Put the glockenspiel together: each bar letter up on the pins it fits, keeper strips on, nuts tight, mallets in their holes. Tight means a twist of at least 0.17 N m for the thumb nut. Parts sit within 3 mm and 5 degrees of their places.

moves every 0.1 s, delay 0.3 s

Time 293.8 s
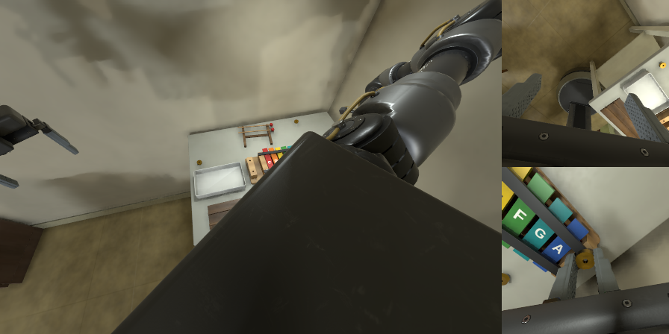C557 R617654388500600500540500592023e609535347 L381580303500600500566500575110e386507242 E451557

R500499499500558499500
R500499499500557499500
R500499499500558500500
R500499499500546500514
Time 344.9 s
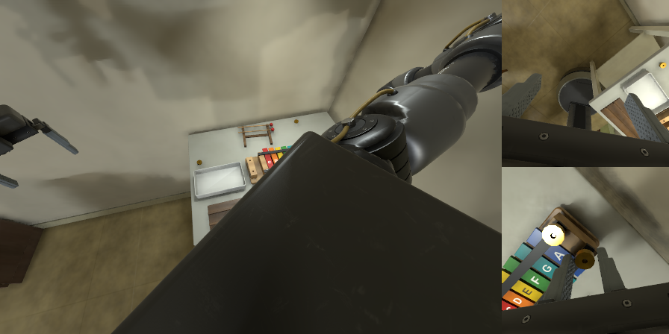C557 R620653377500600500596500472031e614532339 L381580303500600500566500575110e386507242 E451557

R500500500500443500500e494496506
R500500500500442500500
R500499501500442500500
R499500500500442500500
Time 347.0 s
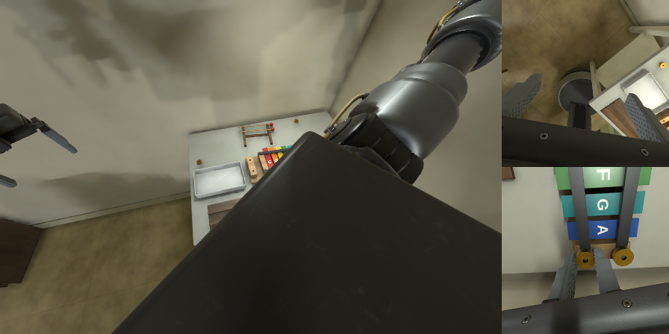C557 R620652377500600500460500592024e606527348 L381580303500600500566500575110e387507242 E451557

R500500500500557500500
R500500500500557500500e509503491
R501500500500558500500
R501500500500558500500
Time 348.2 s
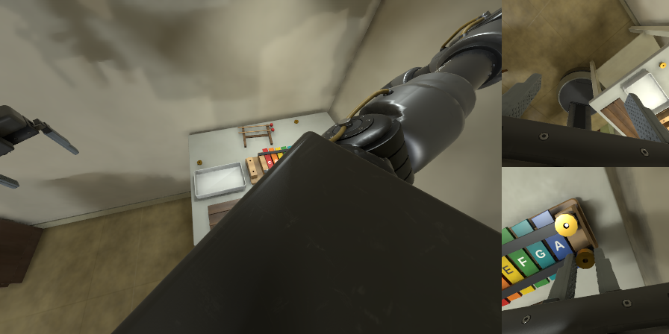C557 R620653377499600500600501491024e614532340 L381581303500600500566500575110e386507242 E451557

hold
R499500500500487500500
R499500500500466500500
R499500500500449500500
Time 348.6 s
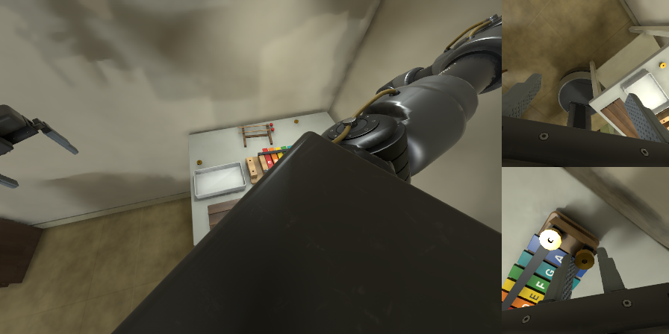C557 R620653377500600500588500452031e615533338 L381580303500600500566500575110e386507242 E451557

R499499499500443500500
R499499499500443500500e494495506
R500500500500442500500e495496505
R500500500500442500500
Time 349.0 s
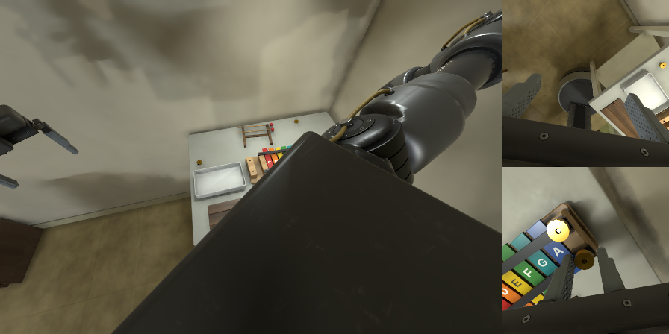C557 R620653377500600500600500491031e613531340 L381580303500600500566500575110e386507242 E451557

R500500500500442500500
R500500499500443500500
R500500500500443500500
R500500500500442500500e494498506
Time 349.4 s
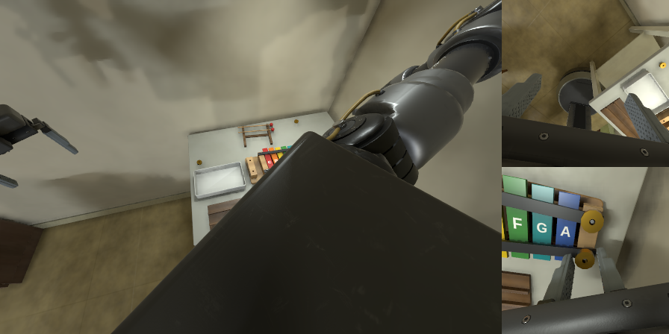C557 R620653377500600500574500567031e611529343 L381580303500600500566500575110e386507242 E451557

R500500499500443500500e495498505
R500499499500454500500e496498504
R500499500500476500500
hold
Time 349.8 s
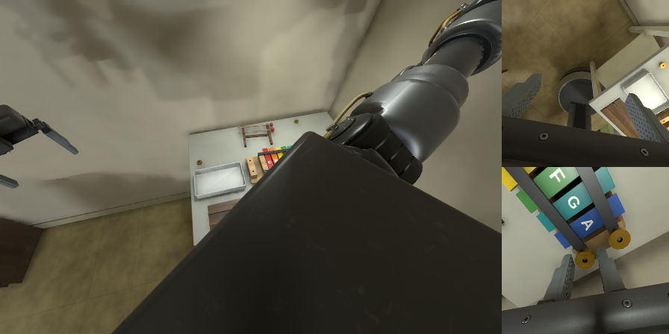C557 R620653377500600500501500600031e608528346 L381580303500600500566500575110e386507242 E451557

hold
hold
hold
R499501500500500500495
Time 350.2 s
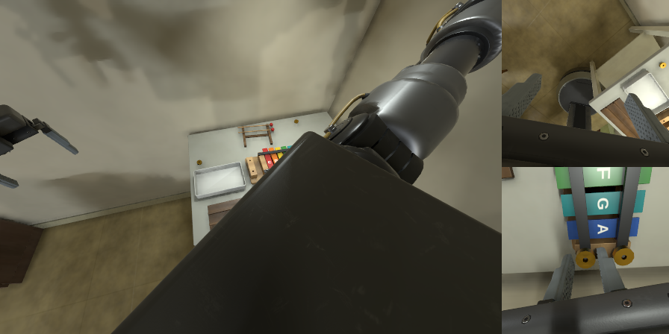C557 R620653377500600500460500592031e606527347 L381580303500600500566500575110e386507242 E451557

hold
R499500500500500500495
R500499499500500500495
R500500500500500500495
hold
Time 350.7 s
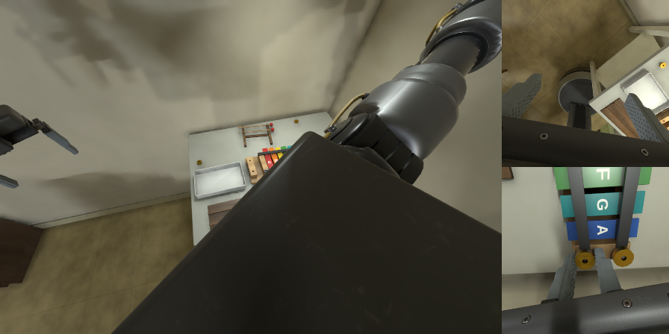C557 R620653377500600500460500592026e606528348 L381580303500600500566500575110e386507242 E451557

R500500500500504500495
R500500500500523500504
R500500500500544500500
R500499500500555500500
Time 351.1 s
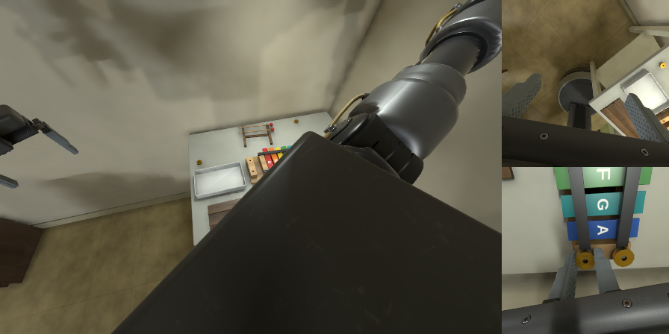C557 R620653377500600500460500592023e606528348 L381580303500600500566500575110e386507242 E451557

R500499500500558500500
R500499500500558500500e509504491
R500499500500557500500e510505490
R500499500500558500500
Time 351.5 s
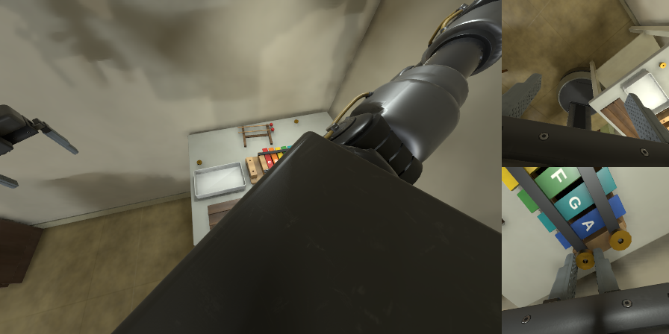C557 R620653377500600500521500598023e608528346 L381580303500600500566500575110e386507242 E451557

R500499499501558500500
R500499500501558500500
R500499500500558500500
R500499500500558500500e508507491
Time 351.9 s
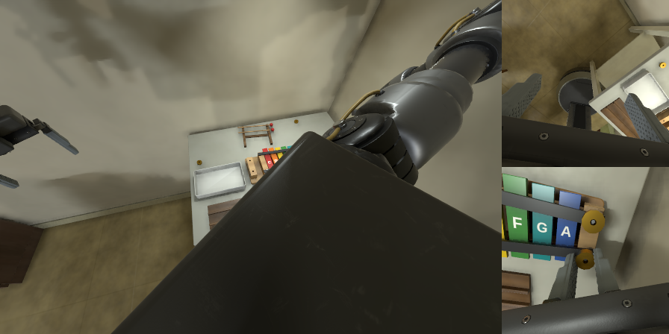C557 R620654377500600500586500551023e611530343 L381580303500600500566500575110e386507242 E451557

R500499500500555500514
R500499500500535500508
hold
R499500499500502500500
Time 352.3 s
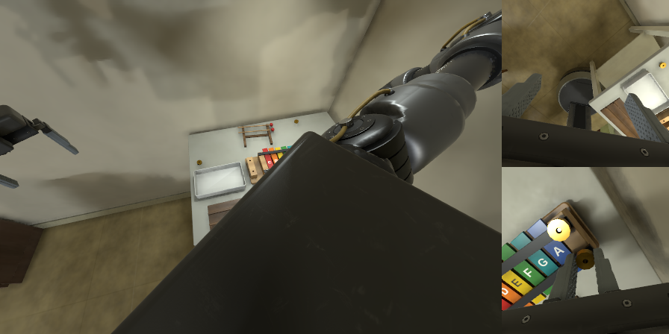C557 R620653377500600500596500471023e614532340 L381580303500600500566500575110e386507242 E451557

R499500499500496500500
R500500500500477500500
R500500500500456500500
R500500500500444500500
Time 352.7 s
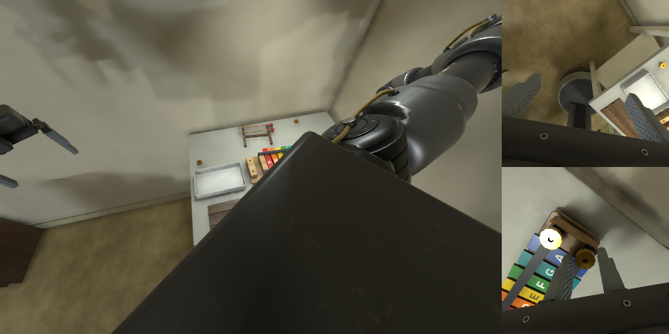C557 R620653376500600500588500452031e615533338 L381580303500600500566500575110e386507242 E451557

R499500500500442500500e495495505
R499500500500442500500
R500499499500442500500
R500499499500442500500
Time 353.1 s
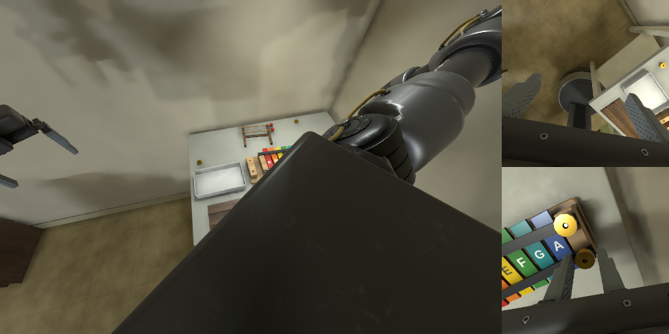C557 R620653377500600500599500512031e613531341 L381580303500600500566500575110e386507242 E451557

R500499500500443500500
R499500500500443500500
R500500500500443500500e495498505
R500500500500442500500
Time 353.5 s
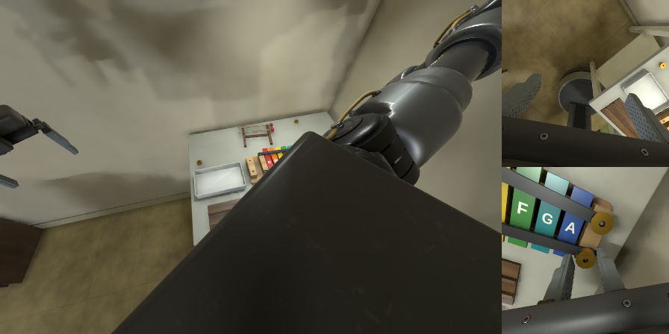C557 R620653377500600500558500581031e610529344 L381580303500600500566500575110e386507242 E451557

R500499500500446501500
R500500499499465500500
R500500500500486500500
hold
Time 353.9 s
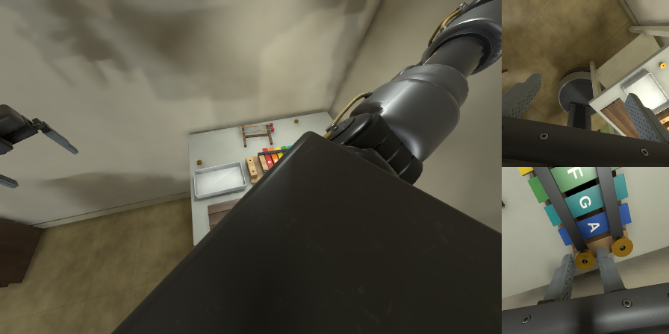C557 R620653377500600500481500598031e607528346 L381580303500600500566500575110e386507242 E451557

R500499500500500500495
hold
R500500500500500500495
R500500500500501500495
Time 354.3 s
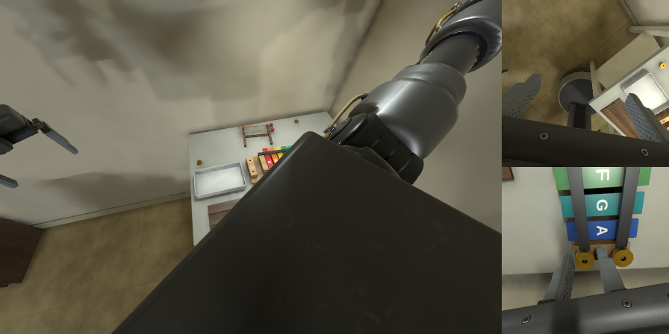C557 R620653377500600500460500592031e606527348 L381580303500600500566500575110e386507242 E451557

hold
R499500500500500500495
hold
R500500500500500500495
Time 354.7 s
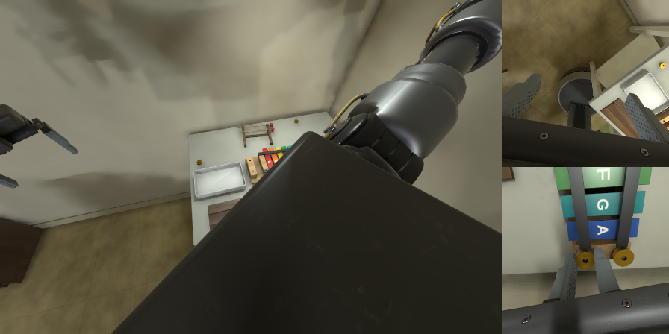C557 R620653377500600500460500592023e606527348 L381580303500600500566500575110e386507242 E451557

R500500500500504500500
R500500500500523500504
R500500500500544500500
R500500500500555500500e508503492
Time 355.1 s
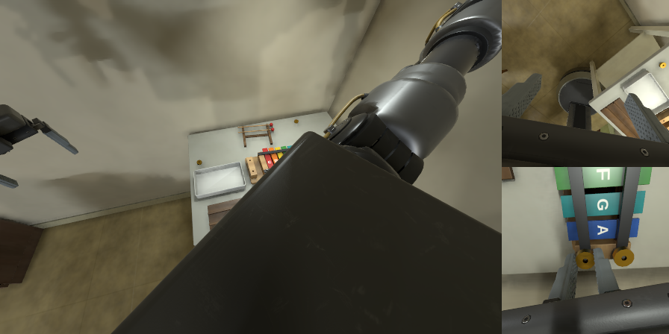C557 R620653377500600500461500592023e606527348 L381580303500600500566500575110e386507242 E451557

R500500500500558500500e509504491
R500500500500558500500e508504491
R500500500500558500500e507504492
R500500500500558500500e508504492
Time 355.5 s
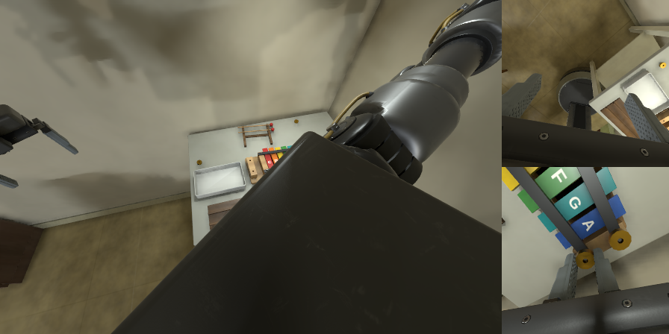C557 R620653377500600500520500598023e608528346 L381580303500600500566500575110e386507242 E451557

R500500500500558500500
R500500500500557500500
R500500500500558500500
R500500500500558500500
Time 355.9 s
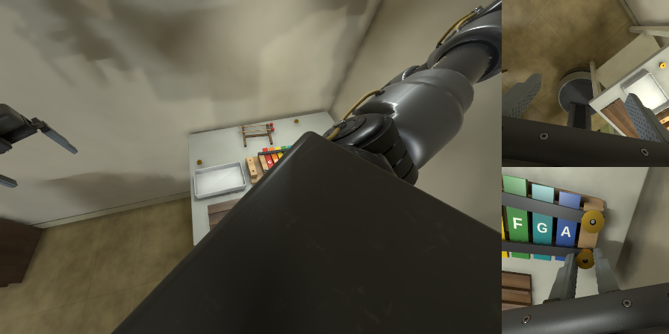C557 R620653377500600500586500551023e611530343 L381580303500600500566500575110e386507242 E451557

R500500500500554500514e508506491
R500500500500535500508
R500500500500514500500
R500500499
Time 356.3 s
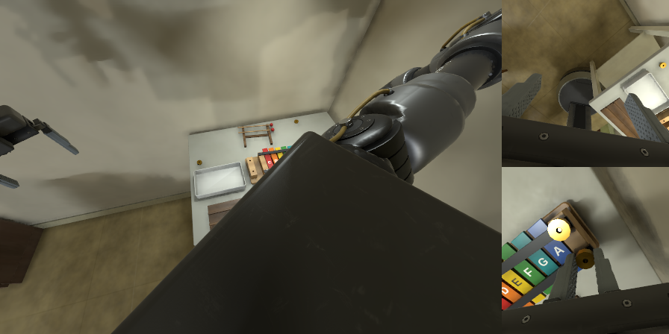C557 R620653377500600500596500472023e614532340 L381581303500600500566500575110e386507242 E451557

R499499499500496500500
R499499500500476500500
R500499500500456500500
R500500500500445500500
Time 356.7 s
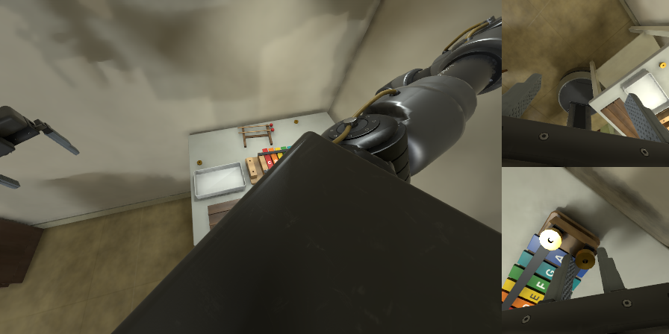C557 R620654377500600500588500452031e615534338 L381581303500600500566500575110e386508242 E451557

R500500500500442500500e494495506
R500500500501442500500
R500500500501442500500
R500500499500442500500
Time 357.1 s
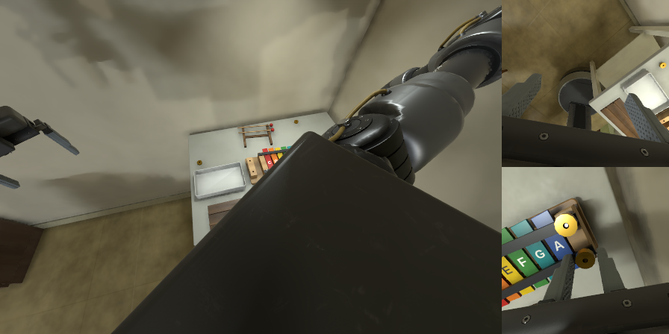C557 R620654377500600500599500512031e613532341 L381581303500600500566500575110e386508242 E451557

R499500500500443500500
R500500500500442500500
R500500500500442500500e495498505
R500500500500442500500
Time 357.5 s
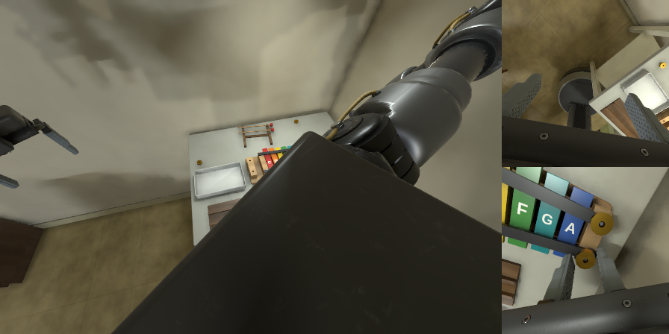C557 R620654377500600500558500581031e610529344 L381581303500600500566500575110e386507242 E451557

R500500500500447500500
R500500499500465500500
R500500499500486500500
hold
